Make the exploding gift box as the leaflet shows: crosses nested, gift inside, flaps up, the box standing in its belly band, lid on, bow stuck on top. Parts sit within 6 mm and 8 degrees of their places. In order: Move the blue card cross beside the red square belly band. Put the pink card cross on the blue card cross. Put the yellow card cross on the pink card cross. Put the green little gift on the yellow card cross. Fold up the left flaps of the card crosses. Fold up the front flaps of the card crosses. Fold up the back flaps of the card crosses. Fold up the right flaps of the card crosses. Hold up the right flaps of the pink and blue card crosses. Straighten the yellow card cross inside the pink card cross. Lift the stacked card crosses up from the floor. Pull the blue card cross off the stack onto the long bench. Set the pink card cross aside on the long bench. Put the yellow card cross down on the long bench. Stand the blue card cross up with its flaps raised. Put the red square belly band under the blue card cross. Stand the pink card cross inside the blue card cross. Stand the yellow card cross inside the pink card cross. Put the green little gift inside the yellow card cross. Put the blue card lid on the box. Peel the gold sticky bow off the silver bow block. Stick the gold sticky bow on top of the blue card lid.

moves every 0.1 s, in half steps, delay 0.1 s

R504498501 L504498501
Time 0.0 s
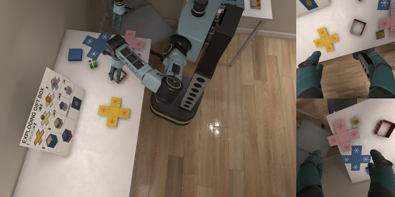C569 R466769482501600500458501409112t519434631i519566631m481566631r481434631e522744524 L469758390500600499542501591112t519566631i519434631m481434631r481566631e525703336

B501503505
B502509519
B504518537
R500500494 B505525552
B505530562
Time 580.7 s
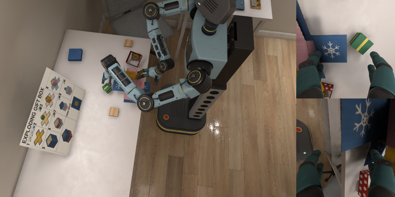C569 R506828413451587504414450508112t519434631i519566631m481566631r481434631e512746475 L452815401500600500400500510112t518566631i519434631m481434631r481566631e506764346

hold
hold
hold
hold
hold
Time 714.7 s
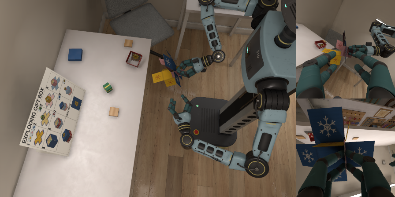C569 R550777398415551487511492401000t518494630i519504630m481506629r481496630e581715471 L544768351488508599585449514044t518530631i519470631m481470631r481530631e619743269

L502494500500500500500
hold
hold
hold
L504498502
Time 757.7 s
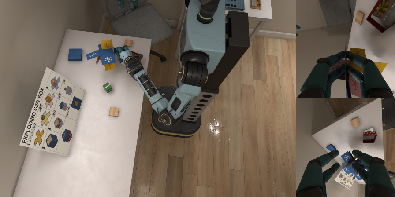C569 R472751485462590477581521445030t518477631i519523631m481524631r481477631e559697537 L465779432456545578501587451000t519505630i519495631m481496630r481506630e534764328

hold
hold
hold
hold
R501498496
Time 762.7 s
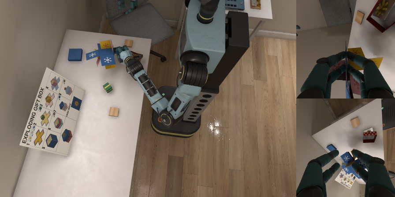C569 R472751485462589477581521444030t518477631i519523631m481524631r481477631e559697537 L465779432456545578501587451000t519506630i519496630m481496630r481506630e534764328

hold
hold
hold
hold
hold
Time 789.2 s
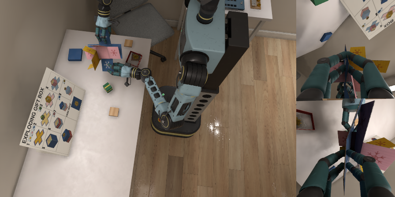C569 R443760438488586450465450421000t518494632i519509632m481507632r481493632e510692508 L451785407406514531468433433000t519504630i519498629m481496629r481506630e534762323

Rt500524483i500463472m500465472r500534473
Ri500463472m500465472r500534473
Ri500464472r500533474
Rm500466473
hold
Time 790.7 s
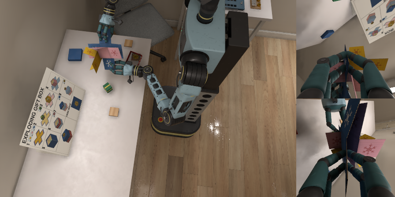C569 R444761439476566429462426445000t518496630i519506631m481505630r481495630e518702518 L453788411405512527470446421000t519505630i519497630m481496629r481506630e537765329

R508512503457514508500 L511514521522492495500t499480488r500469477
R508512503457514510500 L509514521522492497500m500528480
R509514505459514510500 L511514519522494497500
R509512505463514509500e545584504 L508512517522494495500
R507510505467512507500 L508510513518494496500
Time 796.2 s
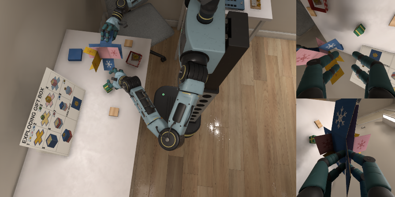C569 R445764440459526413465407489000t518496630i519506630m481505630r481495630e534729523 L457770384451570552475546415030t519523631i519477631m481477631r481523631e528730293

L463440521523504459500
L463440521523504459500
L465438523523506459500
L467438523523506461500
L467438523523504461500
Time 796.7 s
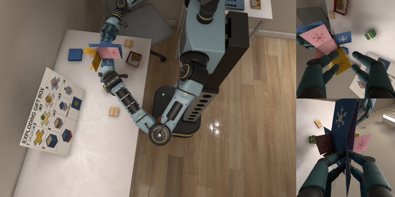C569 R445764440459526413464407489000t518496630i519506630m481505630r481495630e534729523 L449758389473572564490564424030t519523631i519477631m481477631r481523631e517732299

L466440521523504461500
L466442521523504461500
L470446520519504465500
L474452518518502469500
L480462515513502476500
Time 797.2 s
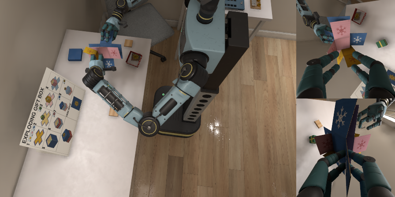C569 R445764440459526413464407489000t518496630i519506630m481505630r481495630e534729523 L442746393495565575507576435030t519523631i519477631m481477631r481523631e506733309

L485472510510500483500
hold
L498492502
hold
hold
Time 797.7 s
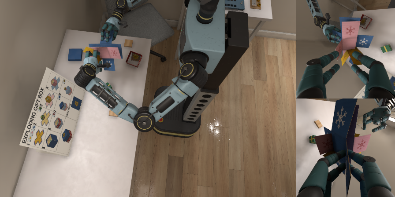C569 R445764440459526413465407489000t518496630i519506630m481505630r481495630e534729523 L440742395501561579515578439030t519523631i519477631m481477631r481523631e501732315

hold
hold
hold
hold
hold
hold
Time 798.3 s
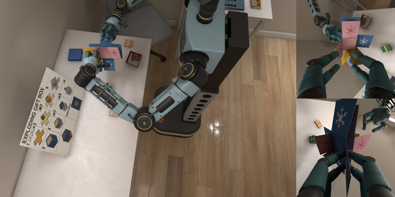C569 R445764440459526413465407489000t518496630i519506630m481505630r481495630e534729523 L440742395501561579515578439030t519523631i519477631m481477631r481523631e501732315

hold
hold
hold
hold
hold
hold
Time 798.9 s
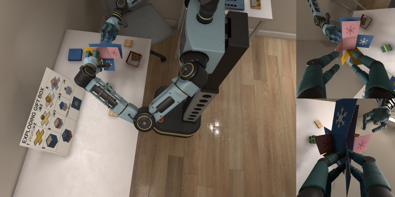C569 R445764440459526413465407489000t518496630i519506630m481505630r481495630e534729523 L440742395501561579515578439030t519523631i519477631m481477631r481523631e501732315

hold
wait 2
L500498512496504501500t500498500i500502500m500502500r500498500
L496496529490510499500t500496499i500507498m500506499r500494499
Rt500520488i500464470m500465471r500532476 L489496552480516499500t500499500i500502500m500501500r500499500
L483496571473520498500t500494498i500510497m500509497r500491497
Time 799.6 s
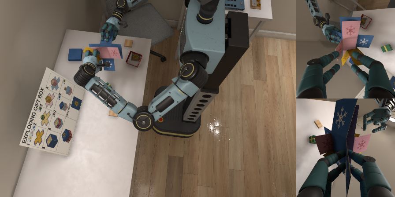C569 R446764440459526413465407489000t518496630i519506630m481505630r481495630e534729523 L439742396503563578513577437027t519521631i519479631m481479631r481521631e499732316

L485504579473518498500t500500501i500498501m500499501r500501501
L490516578478516499500t500501501m500498501r500502501
L504536570
L511552563
L515560552i500499500
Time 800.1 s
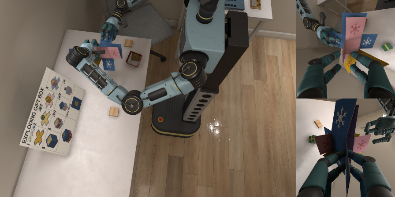C569 R445764441459526413464407489000t518496630i519506630m481505630r481495630e534729523 L437744411513574566506566425025t519520631i519480631m481480631r481520631e489726333

L514556544
L513544535
L509530525
L508518513
L505508505500500500500
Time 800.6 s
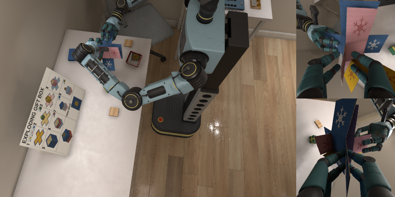C569 R445764440459526413465407489000t518496630i519506630m481505630r481495630e534729523 L439755420513575565506565424026t519521631i519479631m481479631r481521631e489731338

hold
hold
L502498498
hold
hold
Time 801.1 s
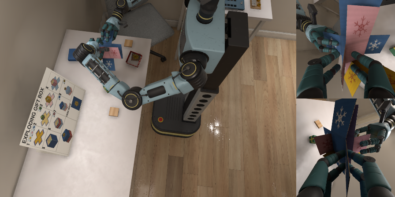C569 R445764440459526413465407489000t518496630i519506630m481505630r481495630e534729523 L439756421513575565506565424026t519521631i519479631m481479631r481521631e489731338

hold
Lt500495500i500505500m500505500r500495500
hold
Lt500495500i500505500m500505500r500495500
Lt500495500i500505500m500505500r500495500
Lt500495500i500505500m500505500r500495500
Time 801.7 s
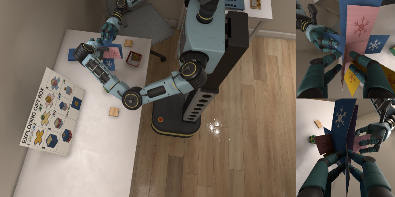C569 R445764440459526413465407489000t518495630i519506630m481505630r481495630e534729523 L439756421513575565506565424017t519516631i519483631m481484631r481516631e489731338

Lt500495500i500505500m500505500r500495500
Lt500494500i500505500m500505500r500495500
Lt500495500i500505500m500505500r500495500
Lt500494500i500505500m500505500r500495500
Li500505500m500505500r500495500
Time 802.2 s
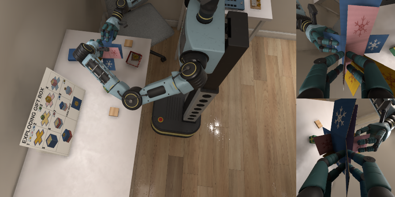C569 R445764440459526413465407489000t518495630i519506630m481505630r481495630e534729523 L439756421513575565506565424002t519508631i519490631m481491631r481509631e489731338

Lt500493496i500511495m500511495r500490495
Lt500484490i500524485m500524485r500477485
Lt500476483i500535473m500535473r500466474
Lt500476484i500534473m500534473r500467474
hold
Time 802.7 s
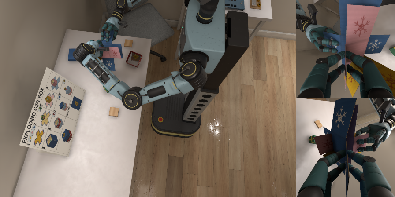C569 R445764440459526413464407489000t518495630i519506630m481505630r481495630e534729523 L439756421513575565506565424000t519505630i519494630m481494630r481505630e489731338

hold
Lm500533474
hold
hold
R502498502 L503500494504498499500
R505498503 L503504490510496497500
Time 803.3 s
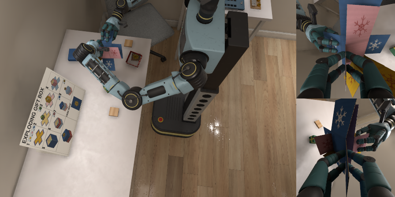C569 R445764440459526413464407489000t518495630i519506630m481505630r481495630e534729523 L439756421513575565506565424000t519505630i519494630m481495630r481505630e489731338

R505498507 L502506486514494496500
R505500509e508508499 L502506484516494496500
R506500511 L501506480516494496500
R506500513 L499506478514494496500
R504502518 L499506478514494496500
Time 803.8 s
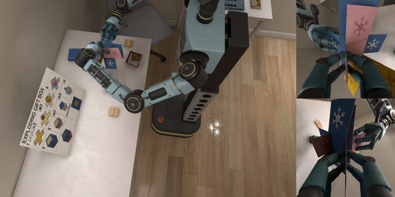C569 R446764441459526413464407489000t518496630i519506630m481505630r481495630e535730523 L439757420513569572510571430000t519505630i519494630m481494630r481505630e492735335

R505500520e510508503 L497504476514494496500
R505500522t500524484i500465473m500466473r500533473 L496504474516494496500e513512478
R507500521 L496502470516492498500
R507500523 L496504468514492498500
R507500523e512506502 L498504470514494496500
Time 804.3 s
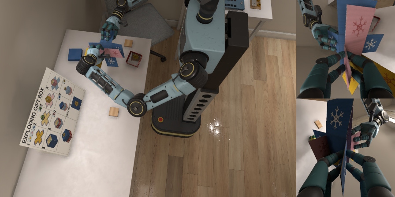C569 R446764442459526413464407490000t518496630i519506630m481505630r481495630e536731523 L439759418511560579515578439000t519504630i519494630m481494630r481505630e495738332

R507500523 L496504470514494496500
R505500525 L496504468514494496500
R507500525 L496506468514492496500
R507500523e513506504 L496506470516492496500
R507500523 L496506470516492496500
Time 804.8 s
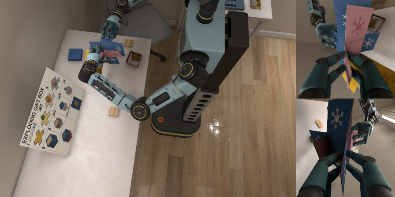C569 R446764444459526412465407489000t519496630i519506630m481505630r481495630e537732523 L439760415510551586519583448000t519504630i519494630m481494630r481505630e499741329

R505500525 L495506466514492498500
R505498525 L495504466514492498500
R505500525 L496506468514492498500
R508500527 L495506466514492496500
R508500529 L495508464514492496500
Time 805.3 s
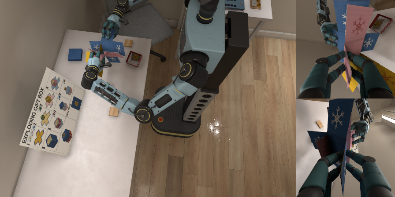C569 R447764444459526412465407489000t519496630i519506630m481505630r481495630e538733523 L439762413507540591524588459000t519504630i519494630m481494630r481505630e503745328

R508498531 L495506460514492496500
R508498527 L497506466514492496500
R508498527 L496506468514492496500
L496504472510494499500
hold
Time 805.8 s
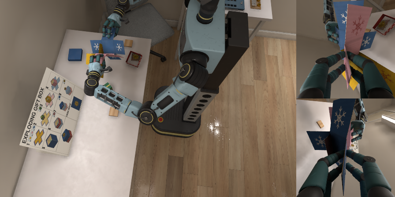C569 R448764447459526412465407489000t519496630i519506630m481505630r481495630e539733524 L439763410504530595528591470000t519504630i519494630m481494630r481505630e506748326

hold
hold
hold
hold
hold
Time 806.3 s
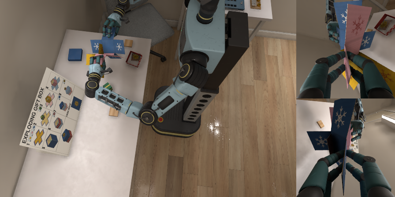C569 R448764447459526412464407489000t519496630i519506630m481505630r481495630e540733524 L439764409504528596528592472000t519504630i519494630m481494630r481505630e507749327

hold
hold
hold
hold
hold
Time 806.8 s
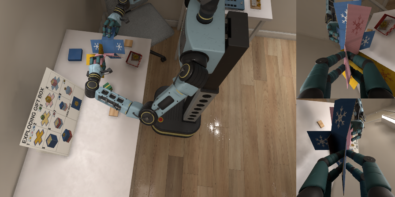C569 R448764448459526412464407489000t519496630i519506630m481505630r481495630e540733524 L439764409504528596528592472000t519504630i519494630m481494630r481505630e507749326

hold
hold
hold
hold
hold
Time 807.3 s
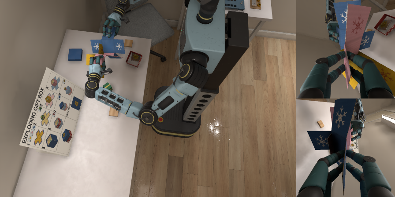C569 R448764448459526412464407489000t519496630i519506630m481505630r481495630e540733524 L439764409504528596528592472000t519504630i519494630m481494630r481505630e507749326

hold
hold
hold
R504498518 L498498482
R505498522 L495498478
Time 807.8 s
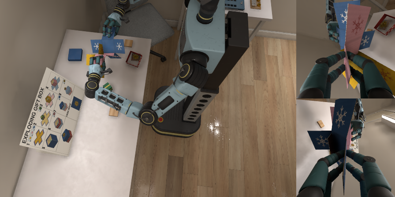C569 R448764448459526412464407489000t519496630i519506630m481505630r481495630e540733524 L439764409504528596528592472000t519504630i519494630m481494630r481505630e507749326

R505498525 L495500475
R508498529 L492500471
R509498533 L491500467
R509498533 L491498465
R508498531 L491498467
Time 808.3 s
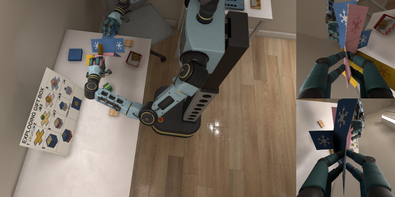C569 R448764450459526412464407489000t519496630i519506631m481505630r481495630e541733525 L439764407504528596528592473000t519505630i519494630m481494630r481505630e507749326

R509500533 L491498467
R509498533 L491498465
R509498533e515502504 L491498465
R509498533 L491496463
R509498535 L493496463
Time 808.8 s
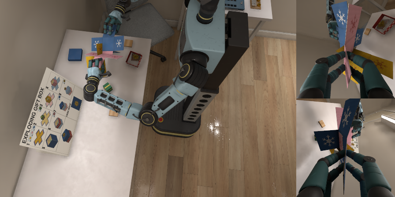C569 R449764452459526412464407489000t519496630i519507631m481505630r481495630e542733526 L438764405504528596528592473000t519505630i519494630m481494630r481505630e507749325

R507498539 L490496459
R508498543 L490498457
R508498545 L490496455
R509498539 L493496461
R507498539 L492496459
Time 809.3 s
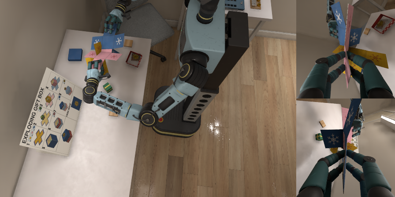C569 R450764455460525412465407489000t519496630i519507631m481505630r481495630e544733526 L437764402504527596528592473000t519504630i519494630m481494630r481505630e507748325

R507498537 L493498461
R508498541 L490498457
R508498547 L490496455
R511498549 L489496451
R512498541 L493496461
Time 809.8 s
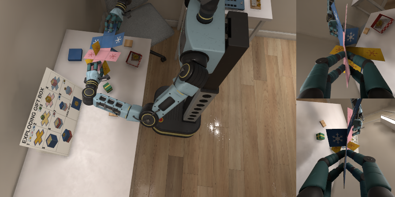C569 R450764458459525412465407489000t519497630i519507631m481505631r481495630e545733526 L436764399503528596528592473000t519504630i519494631m481494630r481505630e507748324

R509498533 L493498467
R506498529 L494498469
R506498527 L494496471
R507498525 L494496473
R509496519t500522485m500469475r500529477
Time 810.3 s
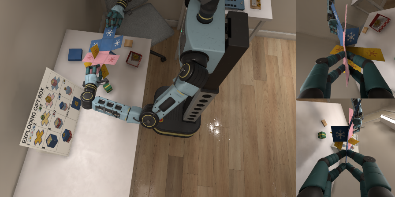C569 R451764463459526413464407489000t519497630i519507631m481503629r481498628e547732528 L435764394503528596528592472000t519504630i519494630m481495630r481505630e507747322

Rm500467474
Rt500517489i500464471 L502498498
hold
hold
hold
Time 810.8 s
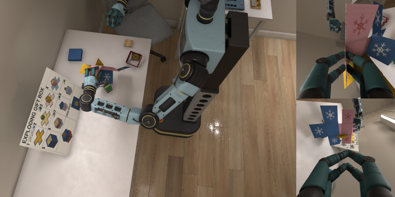C569 R452764465459526413465407489000t519502626i519507631m481504630r481498628e548731528 L434763392503528596528592472000t519504630i519494630m481495630r481505630e507746322

hold
hold
hold
hold
hold
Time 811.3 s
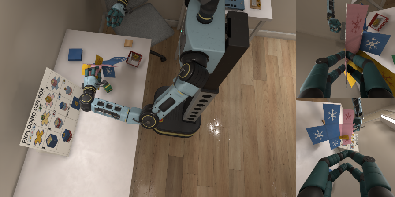C569 R452764465459526413465407489000t519502626i519507631m481504630r481498628e548731528 L434764392503528596528592472000t519504630i519494630m481495630r481505630e507746322

hold
hold
hold
hold
hold
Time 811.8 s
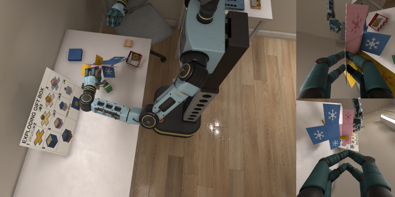C569 R452764465459526413465407489000t519502626i519507631m481504630r481498628e548731528 L434764392503528596528592472000t519504630i519494630m481495630r481505630e507746322

hold
hold
hold
hold
hold
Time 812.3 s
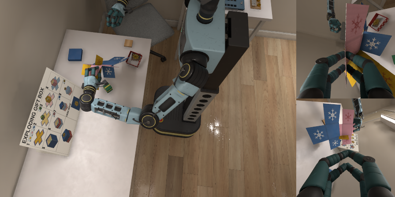C569 R452764465459526413465407489000t519502626i519507631m481504630r481498628e548731528 L434764392503528596528592472000t519504630i519494630m481495630r481505630e507746322

hold
hold
hold
hold
hold
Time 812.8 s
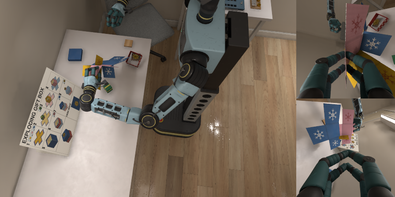C569 R452764465459526413465407489000t519502626i519507631m481504630r481498628e548731528 L434764392503528596528592472000t519504630i519494630m481495630r481505630e507746322

hold
hold
hold
hold
hold
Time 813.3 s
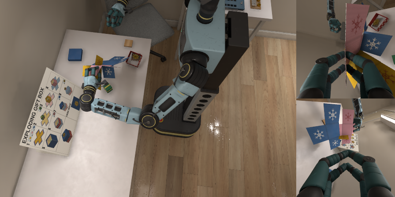C569 R452764465459526413465407489000t519502626i519507631m481504630r481498628e548731528 L434764392503528596528592472000t519504630i519494630m481495630r481505630e507746322

hold
hold
hold
hold
Lr500467473
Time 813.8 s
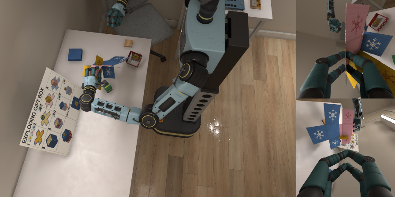C569 R452764465459526413465407489000t519502626i519507631m481504630r481498628e548731528 L434764392503528596528592472000t519504630i519494630m481495630r481505630e507746322

hold
hold
hold
hold
hold
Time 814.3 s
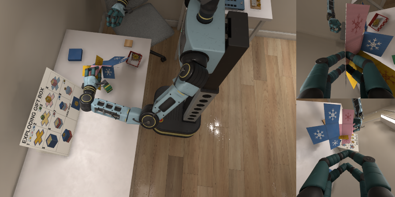C569 R452764465459526413465407489000t519502626i519507631m481504630r481498628e548731528 L434764392503528596528592472000t519504630i519494630m481495630r481505630e507746322

hold
hold
hold
hold
hold
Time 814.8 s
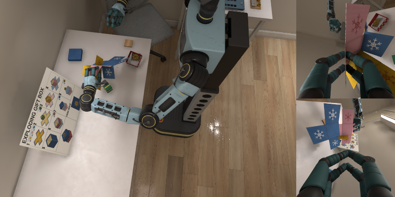C569 R452764465459526413465407489000t519502626i519507631m481504630r481498628e548731528 L434764392503528596528592472000t519504630i519494630m481495630r481505630e507746322

hold
hold
hold
hold
hold
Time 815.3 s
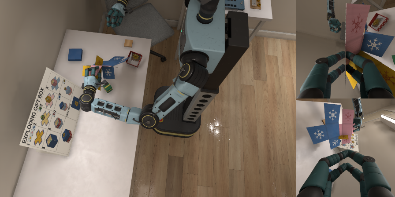C569 R452764465459526413465407489000t519502626i519507631m481504630r481498628e548731528 L434764392503528596528592472000t519504630i519494630m481495630r481505630e507746322

hold
hold
hold
hold
hold
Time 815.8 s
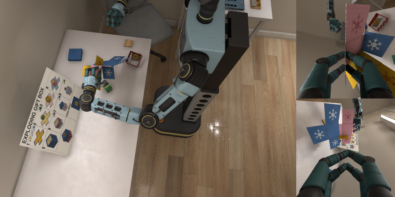C569 R452764465459526413465407489000t519502626i519507631m481504630r481498628e548731528 L434764392503528596528592472000t519504630i519494630m481495630r481505630e507746322

hold
hold
hold
hold
hold
